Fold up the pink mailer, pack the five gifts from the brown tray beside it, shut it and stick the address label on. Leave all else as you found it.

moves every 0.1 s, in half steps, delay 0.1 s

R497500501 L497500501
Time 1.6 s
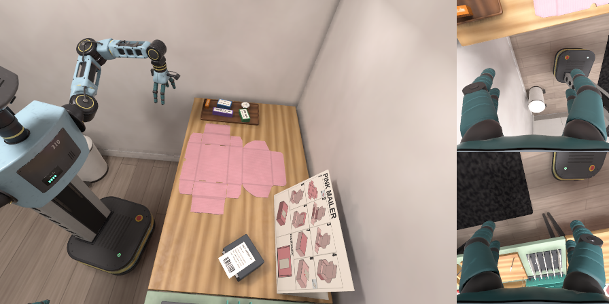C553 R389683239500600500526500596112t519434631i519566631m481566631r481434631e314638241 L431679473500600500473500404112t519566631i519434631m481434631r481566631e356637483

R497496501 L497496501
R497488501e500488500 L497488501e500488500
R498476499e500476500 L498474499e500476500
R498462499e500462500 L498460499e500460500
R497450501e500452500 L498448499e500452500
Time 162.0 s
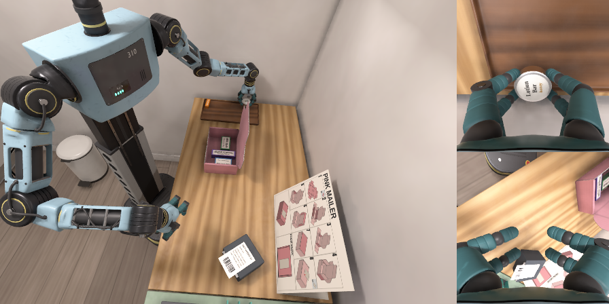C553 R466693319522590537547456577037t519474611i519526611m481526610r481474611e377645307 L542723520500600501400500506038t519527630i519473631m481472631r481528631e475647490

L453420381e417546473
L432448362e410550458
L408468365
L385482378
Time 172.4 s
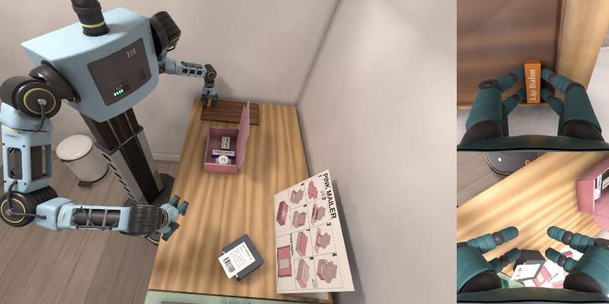C553 R465693319523590537547456577037t519474611i519526611m481526610r481474611e377645307 L484733522500600500401500513019t519517632i519482632m481483632r481519631e421648490

Lt500491496i500514494m500514494r500487495
L500494500t500486493i500522490m500522489r500478490
L500478500t500484493i500524488m500524488r500476489
L499442497i500523489
L501396491e467478506
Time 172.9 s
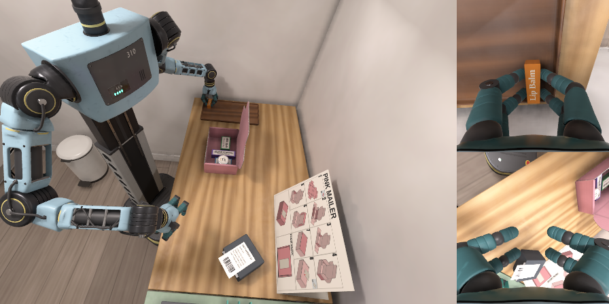C553 R465693319523590537547456577037t519474611i519526611m481526610r481474611e377645307 L484731522500600500401500513016t519516630i519484631m481485631r481517630e421648491

L513382463
L533404416500498500500
L551440375
L565466348
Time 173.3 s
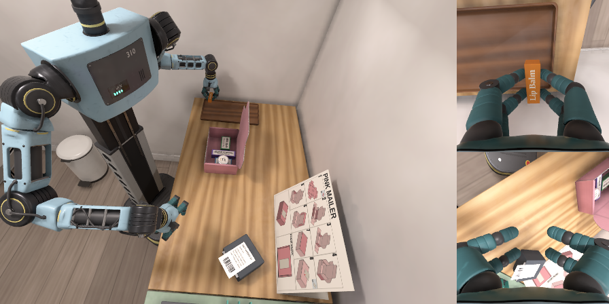C553 R465693319523590537547456577037t519474611i519526611m481526610r481474611e377645307 L488714512500600501401500513016t519516630i519484631m481485631r481517630e416646490

L569478339497498501500
L570482337497496501500
L566482335
L563482337498496499500
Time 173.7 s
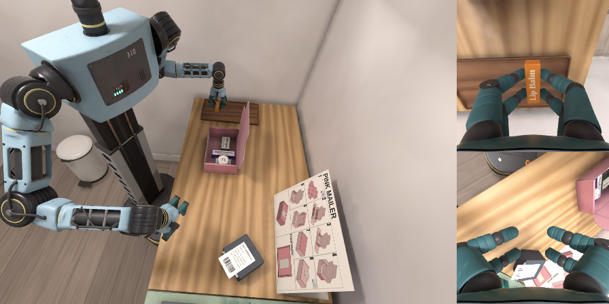C553 R465693319523590537547456577037t519474611i519526611m481526610r481474611e377645307 L498711489500600501401500511016t519516630i519484631m481485631r481517630e421651486

L555486334498496499500
L544494332498496499500
L532502328498496499500
L519508327498494499500
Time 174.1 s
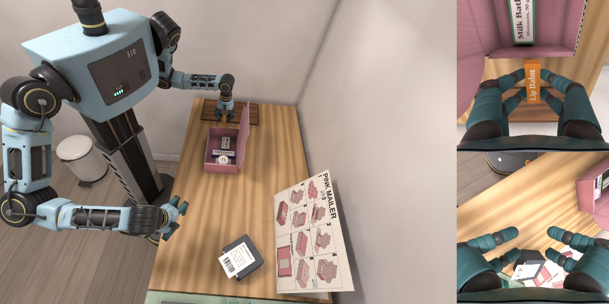C553 R465693319523590537547456577037t519474611i519526611m481526610r481474611e377645307 L508710457500600501400500509016t519516630i519484631m481485631r481517630e434660475

L510508357
L503504410
L500500461
hold
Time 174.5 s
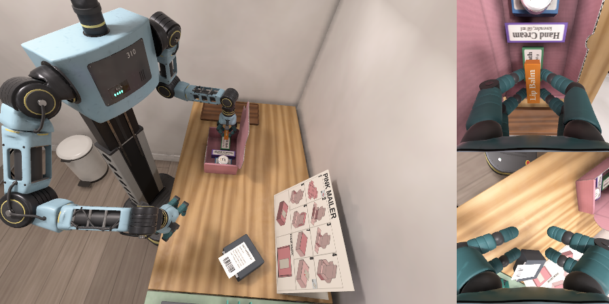C553 R465693319523590538547456577037t519474611i519526611m481526610r481474611e377645307 L510711439500600501400500506016t519516630i519484631m481485631r481517630e439663467

hold
hold
L499526502
L499550502
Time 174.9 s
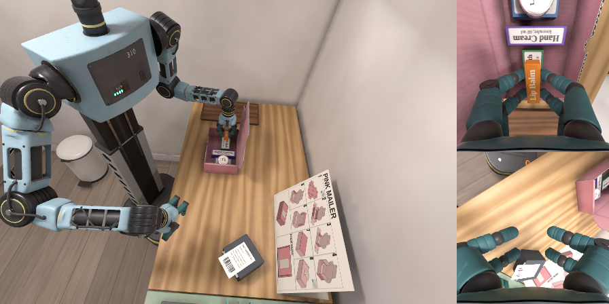C553 R465693319523590537547456577037t519474611i519526611m481526610r481474611e377645307 L510711439500600500400500506016t519516630i519484631m481485631r481517630e439663466

L499570502
L499574502
L499564502
L499550502
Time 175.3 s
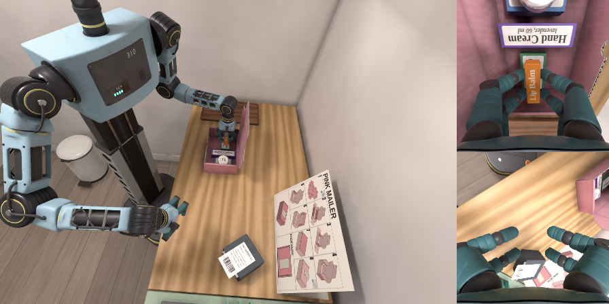C553 R465693319523590537547456577037t519474611i519526611m481526610r481474611e377645307 L510722439500600500400500506016t519516630i519484631m481485631r481517630e439663466

L499530502
hold
hold
hold
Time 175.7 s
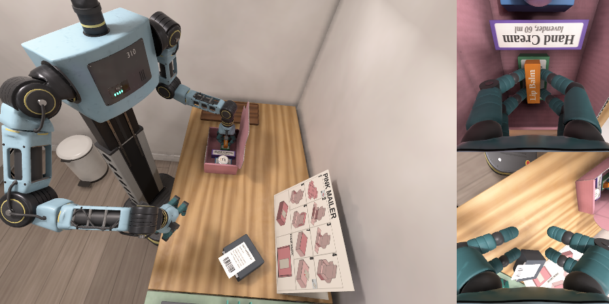C553 R465693319523590537547456577037t519474611i519526611m481526610r481474611e377645307 L510727439500600500400500506016t519516630i519484631m481485631r481517630e439663465

Lt500489496i500518492m500518492r500483493
L497498501t500496499i500506498m500506498r500494498
Lt500501500i500499500m500499500r500501500
Lt500503500i500497500m500497500r500503500
L499498502t500505500i500495500m500495500r500505500
hold
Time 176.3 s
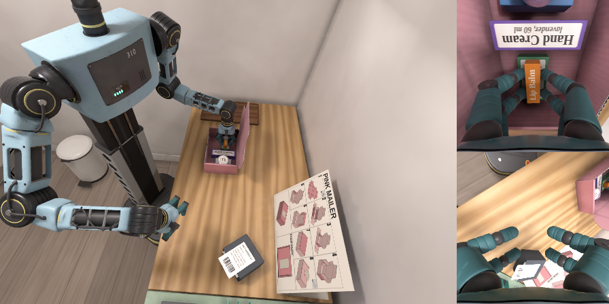C553 R465693319523590537547456577037t519474611i519526611m481526610r481474611e377645307 L510727439500600500400500507021t519518631i519481631m481482631r481520631e439663465

Lm500495500r500502500
Lt500502500
L499496502i500499500
L499476502r500501500
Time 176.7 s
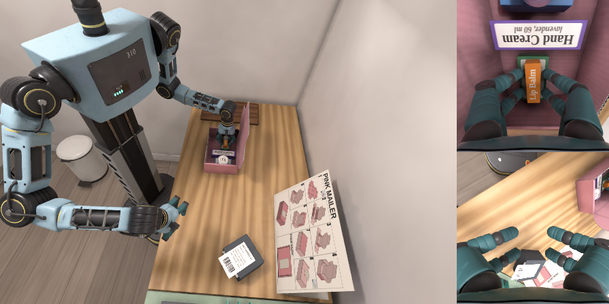C553 R465693319523590537547456577037t519474611i519526611m481526610r481474611e377645307 L510727439500600500400500506028t519522631i519478631m481478631r481522631e439663465

L499452502i500499500
L499432502
L499422502t500501500
L499418502
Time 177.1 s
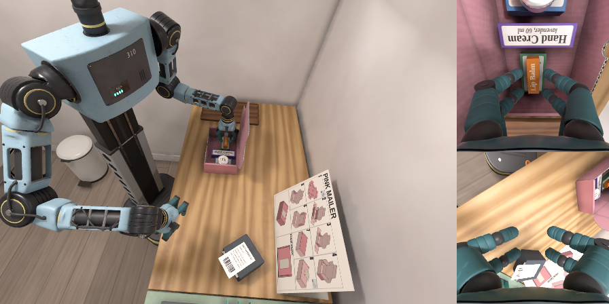C553 R465693319523590538547456577037t519474611i519526611m481526610r481474611e377645307 L510717439501600500400501507030t519523631i519477631m481477631r481523631e438663466

L499420502
L499442502
hold
hold
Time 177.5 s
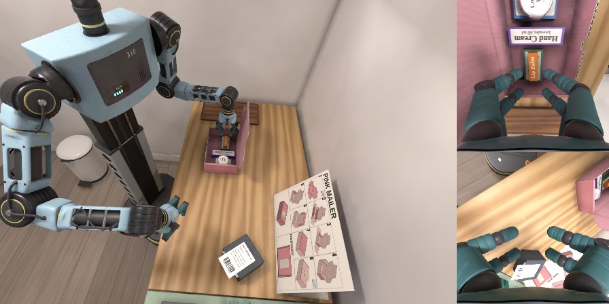C553 R465693319523590538547456577037t519474611i519526611m481526610r481474611e377645307 L510707439501600500400501507031t519524631i519477631m481477631r481523631e439663466

hold
hold
hold
B497499508
B493497521
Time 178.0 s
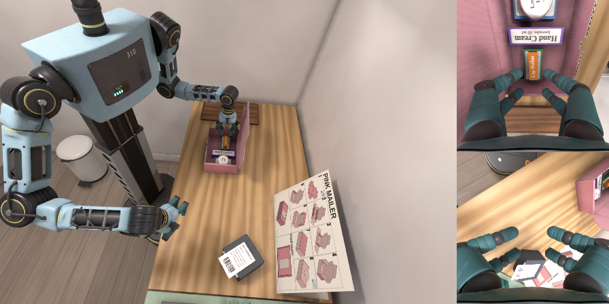C553 R465693319523590538547456577037t519474611i519526611m481526610r481474611e377645307 L510707439500600500400500506031t519524631i519477631m481477631r481523631e439663466

B488494537
B483492551
B479490563
B476489571
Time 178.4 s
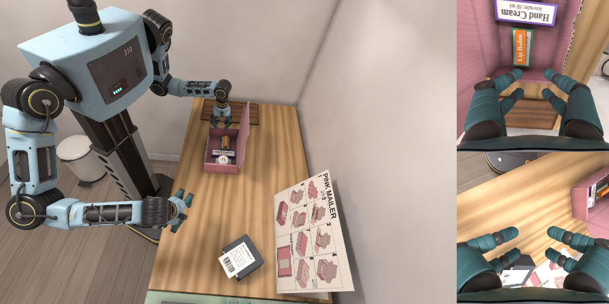C553 R470693328518590540538456582037t519474611i519526611m481526610r481474611e382645306 L500707452500600500400500495031t519524631i519477631m481477631r481523631e429663470

B475488576
B475488576
B476488573
B478489567
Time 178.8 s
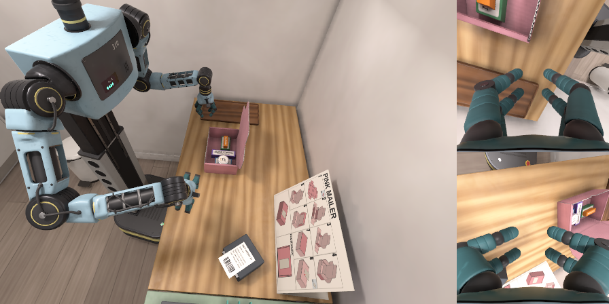C553 R475693345509590543520456588037t519474611i519526611m481526610r481474611e394645306 L479707473500600500403500474031t519524631i519477631m481477631r481523631e406663476

B481491558
B486494545
B491496529
L502500501 B496498513
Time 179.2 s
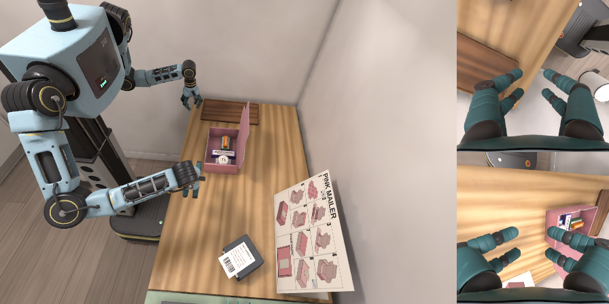C553 R477693358503590544506456590037t519474611i519526611m481526610r481474611e404645307 L461707485501600500409501459031t519524631i519477631m481477631r481523631e387663477

hold
hold
hold
hold
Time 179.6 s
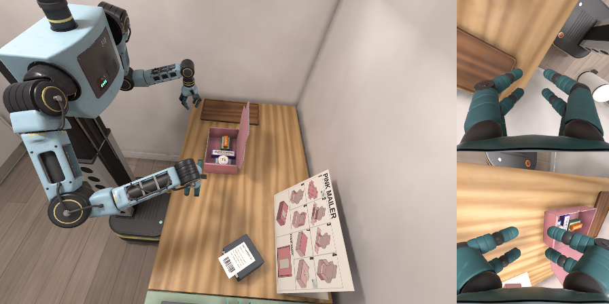C553 R478693359502590544505456590037t519474611i519526611m481526610r481474611e405645307 L460707486500600500409500458031t519524631i519477631m481477631r481523631e384663476

hold
hold
hold
Re503508499 L500498500e504510501
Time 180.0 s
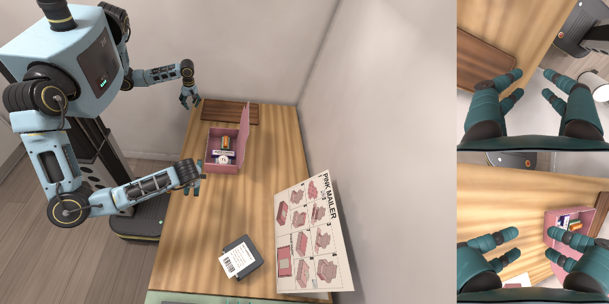C553 R477693359502590544505456590037t519474611i519526611m481526610r481474611e405645307 L460707486500600500409500458031t519524631i519477631m481477631r481523631e384663476

R499498502e502514497 Le504518501
Re503520495 Le506526502
Re505522493 Le508530503
Re506526495 Le509534504
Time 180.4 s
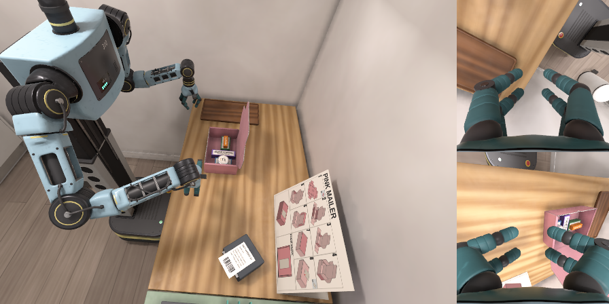C553 R477693359502590544505456590037t519474611i519526611m481526610r481474611e405646307 L460706486500600500409500458031t519524631i519477631m481477631r481523631e385665476

Re506528495 Le511538502
Re506530495 Le512540503
Re509532494 Le513542502
Re509532494 Le515542503
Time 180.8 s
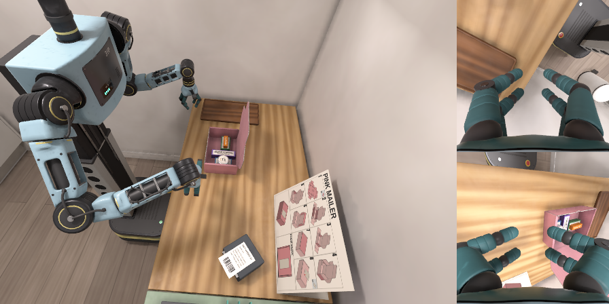C553 R477693359502590544505456590037t519474611i519526611m481526610r481474611e406651306 L460706486500600500409501458031t519524631i519477631m481477631r481523631e386671477

Re508530496 Le512538528
Re508528496 Le507526568
Re508526498 Le506514591
Re508522498 L498502503e505506588
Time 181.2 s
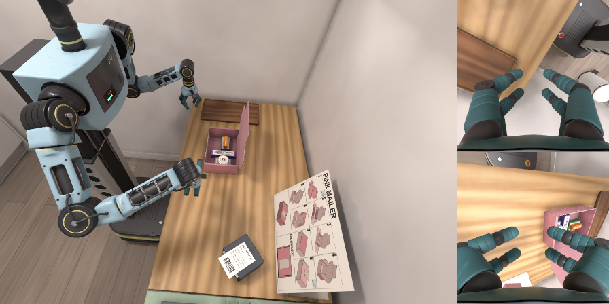C553 R477693359502590544505456590037t519474611i519526611m481526610r481474611e407656305 L460706486501600501409501458031t519524631i519477631m481477631r481523631e388677481

R499500502 Le505502567
hold
Le503502524
hold
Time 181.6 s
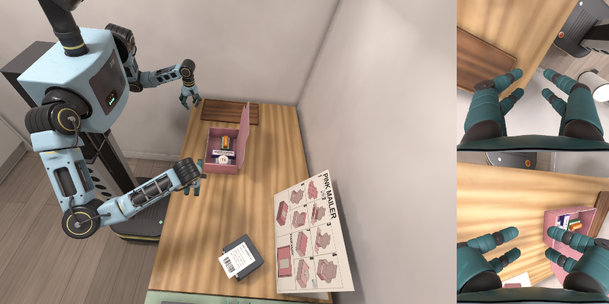C553 R478693359502590544505456590037t519474611i519526611m481526610r481474611e408659304 L460707486500600501409500458031t519524631i519477631m481477631r481523631e388678493

hold
hold
hold
Rt500499502i500501502m500501502r500499502 L497500501
Rt500492510i500508510m500508510r500492510
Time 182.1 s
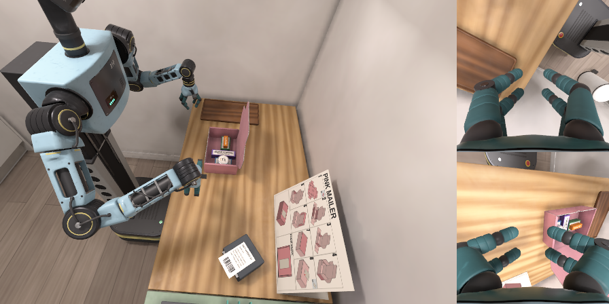C553 R478693359502590544505456590037t519474611i519526611m481526610r481474611e408659304 L460707486500600500409500458031t519524631i519477631m481477631r481523631e388678494

Rt500479518i500522518m500522519r500478518
Rt500467518i500529519m500529519r500471519
Rt500472511i500531512m500531512r500469512
Ri500519505m500519505r500481505
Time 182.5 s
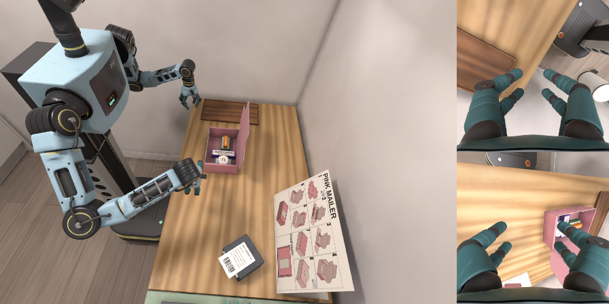C553 R478693359502590544505456590087t519447631i519550630m481549630r481450630e408659304 L460707486500600500409500458031t519524631i519477631m481477631r481523631e388678494

Rt500492500i500512500m500512500r500488500
hold
hold
R527504504500480483500t500509500i500491500m500491500r500509500 L542492495484504477500i500499500m500499500r500501500e502494516
